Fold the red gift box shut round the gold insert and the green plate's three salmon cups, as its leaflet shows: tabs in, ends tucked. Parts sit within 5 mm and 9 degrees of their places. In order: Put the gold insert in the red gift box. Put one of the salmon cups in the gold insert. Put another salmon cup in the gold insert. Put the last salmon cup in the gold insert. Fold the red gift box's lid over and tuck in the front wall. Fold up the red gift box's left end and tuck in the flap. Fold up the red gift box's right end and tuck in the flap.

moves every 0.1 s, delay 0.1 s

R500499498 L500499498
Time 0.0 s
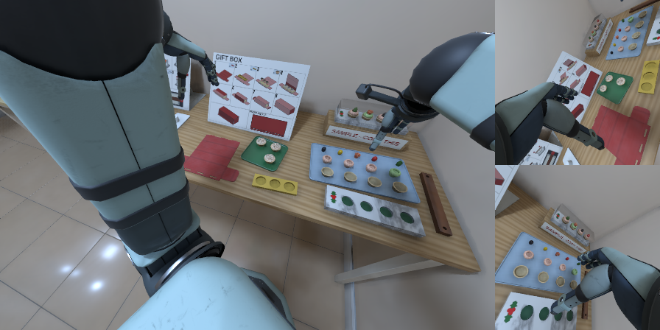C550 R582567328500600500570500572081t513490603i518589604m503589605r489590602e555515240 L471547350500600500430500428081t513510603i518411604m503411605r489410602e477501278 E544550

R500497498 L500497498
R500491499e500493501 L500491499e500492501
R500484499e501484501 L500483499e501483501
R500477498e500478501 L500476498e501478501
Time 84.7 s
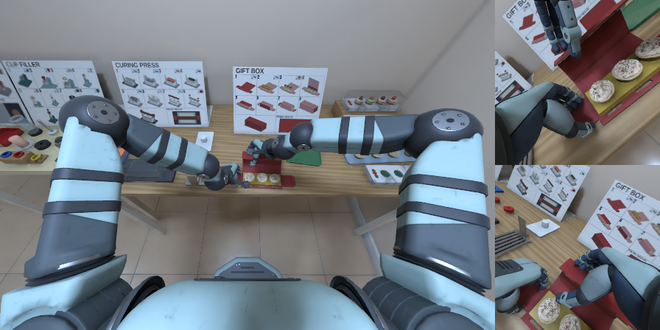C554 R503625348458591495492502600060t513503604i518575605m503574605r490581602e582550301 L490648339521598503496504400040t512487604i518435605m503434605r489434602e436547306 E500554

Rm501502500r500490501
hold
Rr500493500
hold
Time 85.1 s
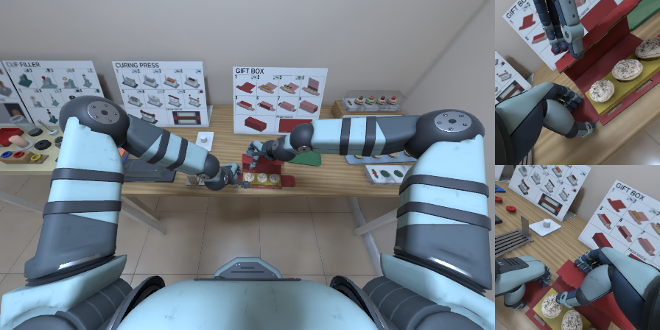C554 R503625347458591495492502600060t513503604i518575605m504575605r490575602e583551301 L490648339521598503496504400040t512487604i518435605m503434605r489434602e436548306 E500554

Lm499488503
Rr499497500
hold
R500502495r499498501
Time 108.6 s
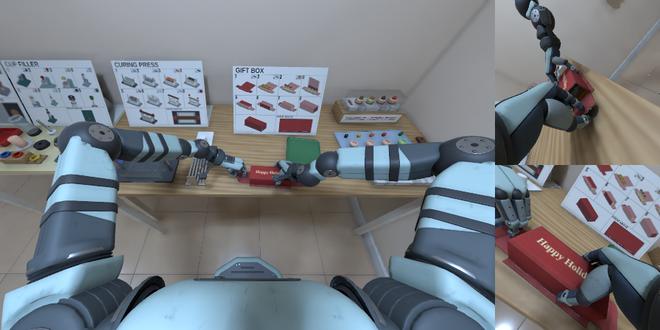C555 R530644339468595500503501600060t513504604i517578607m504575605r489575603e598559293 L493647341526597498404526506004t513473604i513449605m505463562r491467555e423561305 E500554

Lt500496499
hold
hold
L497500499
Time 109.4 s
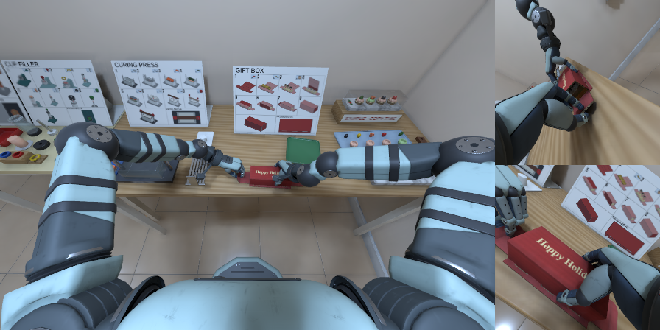C555 R530644339468595500503501600059t513504604i517578607m504575605r489575603e598559293 L491647341526596498404526507001t513470604i513449605m505463562r491467555e422561305 E500554

L496494499t500501500
L499495499t500502500
Lt500503500
Lt500502501
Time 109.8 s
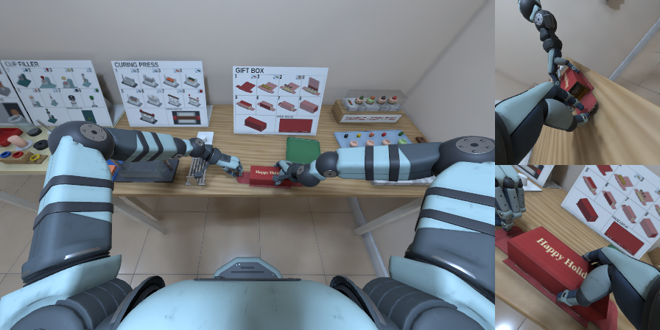C555 R530644339468595500503501600059t513504604i517578607m504575605r489575603e598559293 L489645341526597498404526507004t513472604i513449605m505463562r491467555e421560304 E500554

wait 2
Ri500484501 L500501499
L500503499
L501503498
hold
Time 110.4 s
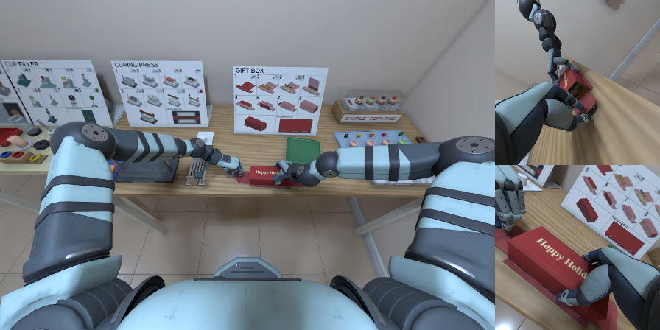C555 R530644339468595500503501600059t513504604i517578607m504575605r489575603e598559293 L490646341526597498404526506004t513472605i513449605m505463562r491467555e421560304 E500554

L502500498
L503499499
L504499499
L504498499
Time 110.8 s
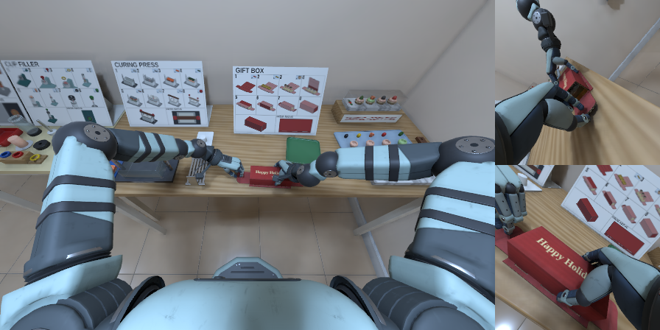C555 R530644339468595500503501600059t513504604i517578607m504575605r489575603e598559293 L491647341526597498404526507005t513473605i513449605m505463562r491467555e422560304 E500554

L504497498
L505497498t500498499
L505497499
L506497499
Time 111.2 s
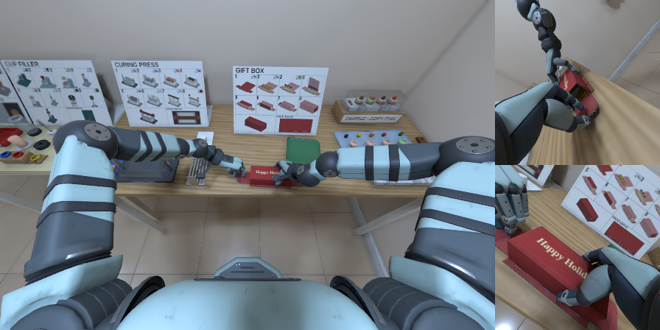C555 R530644339469595500503501600059t512504604i517578607m504575605r489575603e598559293 L492646341526597498404526506008t512476605i513449605m505463562r491467555e422560305 E500554

L506497499t501494498
L506497499t501492498
L505498499t501490498
Lt501490498
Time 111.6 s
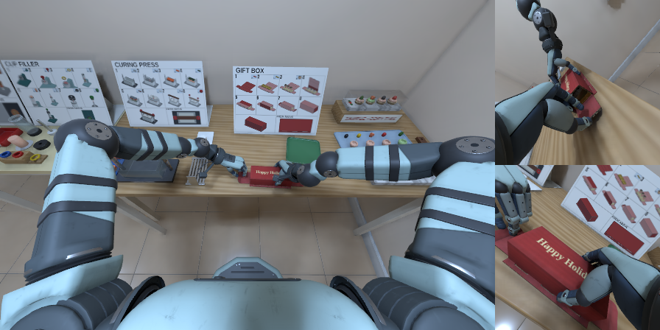C555 R530644339469595500503501600059t512504604i517578607m504575605r489575603e599559293 L494645341526597498404526506009t512477605i513449605m505463562r491467555e424559305 E500554

Lt501489498
Lt501489498
Lt501489498
Lt501490498
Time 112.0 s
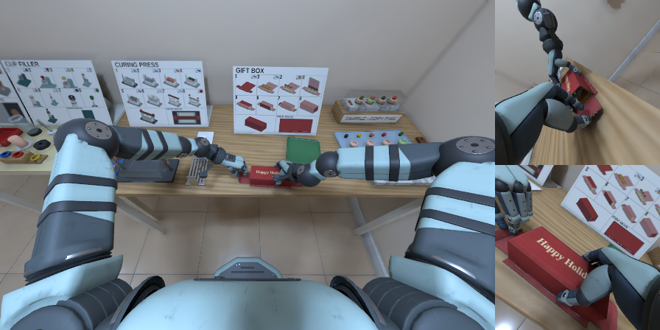C555 R530644339469595500503501600059t512504604i517578607m504575605r489575603e599559293 L494644341526597498404526506005t513473605i513449605m505463562r491467555e424559305 E500554

hold
hold
Lt500492498
hold
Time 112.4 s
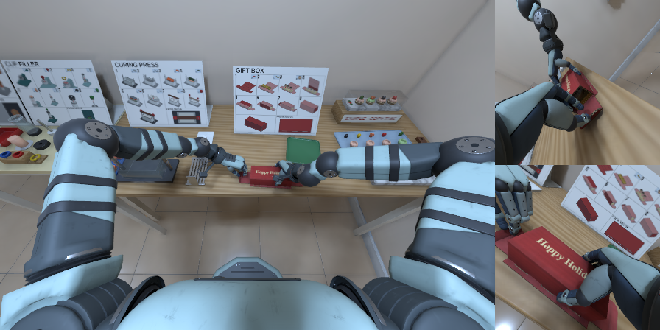C555 R530644339469595500503501600059t512504604i517578607m504575605r489575603e599559293 L494644341526597498404526506003t513472605i513449605m505463562r491467555e424559305 E500554

hold
hold
hold
hold
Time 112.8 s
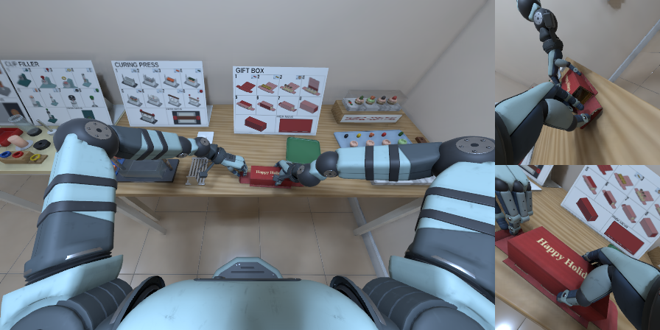C555 R530644339469595500503501600059t512504604i517578607m504575605r489575603e599559293 L494644341526597498404526506003t513471604i513449605m505463562r491467555e424559305 E500554

hold
Lt501494498
hold
Lt500495498
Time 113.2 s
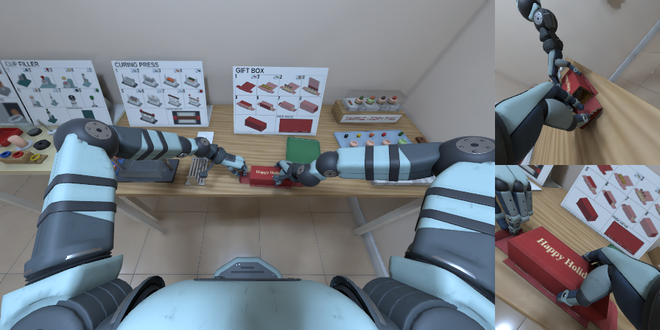C555 R530644339469595500503501600059t512504604i517578607m504575605r489575603e599559293 L494644341526597498404526506002t513471604i513449605m505463562r491467555e424559305 E500554

hold
Rt501545488i500485501 L504502498500501498500
L505502498500501496500t500495499
L505503498500500495500
L505504498499500495500
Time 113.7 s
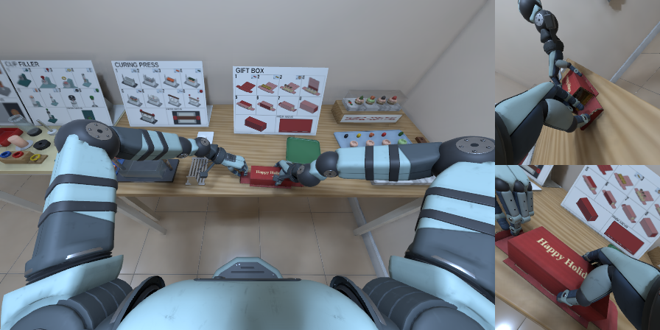C555 R530644339469595500503501600059t512505604i517578607m504575605r489575603e599559293 L495644341528596498404528507003t513472604i513449605m505463562r491467555e423560305 E500554

L505505498499500495500t500496499
L504505499499500495500t501499500
L503504499500500496500
L502504498500500497500t501501500
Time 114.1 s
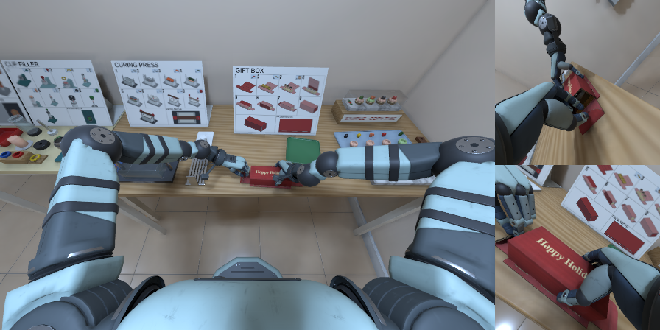C555 R530644339468595500503501600059t512505604i517578607m504575605r489575603e598559293 L497645341535594497407535506000t513468603i513449605m505463562r491467555e422565305 E500554

L502503498500500498500t501502501
Lt500503501
L501502498t500504501
Lt500504501
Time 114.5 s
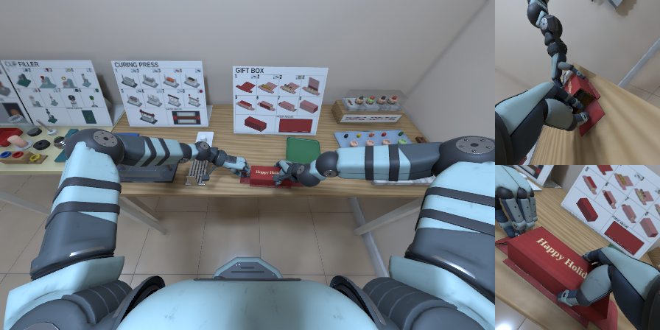C555 R530644339468595500503501600059t512505604i517578607m504575605r489575603e598559293 L497646341537593497407537506000t513469604i513449605m505463562r491467555e422566305 E500554

Lt500504501
Lt501505501
hold
L499501499
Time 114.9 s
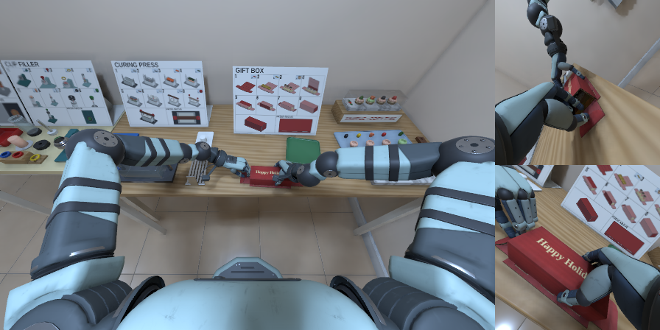C555 R530644339468595500503501600059t512505604i517578607m504575605r489575603e598559293 L498646341537593497407537507002t513470604i513449605m505463562r491467555e422566305 E500554

L497497498t500505501
L495492498t500505502
L493488499500500506500
L491485501501500513500t500502501e506473498
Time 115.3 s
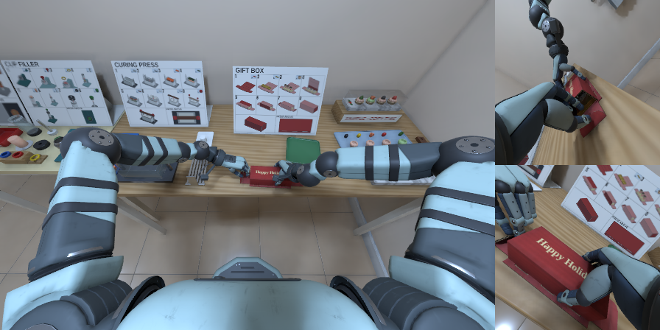C555 R530644339468595500503501600059t512505604i517578607m504575605r489575603e598559293 L496643340534594497406534506007t513475605i513449605m505463562r491467555e422562305 E500554

L489482501501500516500t500499500
L487480500501500516500t500497499
L490486500501500511500
hold
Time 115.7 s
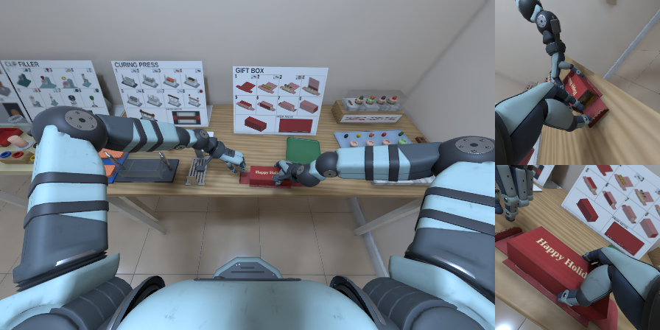C555 R529644339468595500503500600059t512505604i518578607m504575605r489575603e598559293 L491636341514599499401514507005t513473605i513449605m505463562r491467555e424549302 E500554

hold
hold
Lt500505500i502502500m499505501r500503495
Lt500518500i504515494m499501505r500502494
